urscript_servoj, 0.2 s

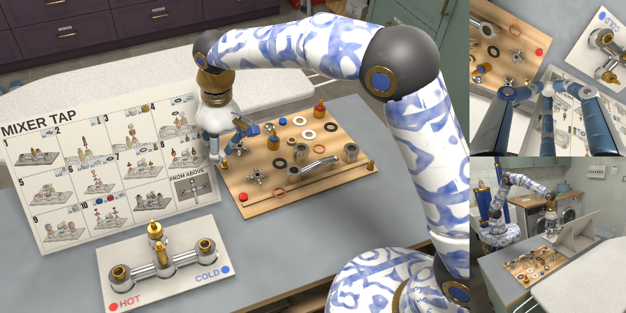R joints -27 30 4 85 -2 65 -58, 504 250 171, 1 0 -100, 1 100 0, 19, tips 0 -16 146, 17 9 146, -15 9 146. Torso joints 532. Base. Camera -121 432 853, 64 -22 -73, -35 -94 -3
servoj([-0.4643, 0.5205, 0.0699, 1.4873, -0.0378, 1.1279, -1.0155])
rq_move(220)
set_thumb([0.000, -0.016, 0.146])
set_index([0.017, 0.009, 0.146])
set_middle([-0.015, 0.009, 0.146])
set_torso([0.532])
set_base([0.000, 0.000, 0.0000])

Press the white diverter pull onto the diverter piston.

servoj([-0.5576, 0.5193, 0.0901, 1.4885, -0.0468, 1.1343, -0.9010])
rq_move(247)
set_thumb([0.000, -0.004, 0.140])
set_index([-0.001, 0.000, 0.136])
set_middle([0.003, -0.001, 0.135])
set_base([0.000, 0.000, -0.0001])
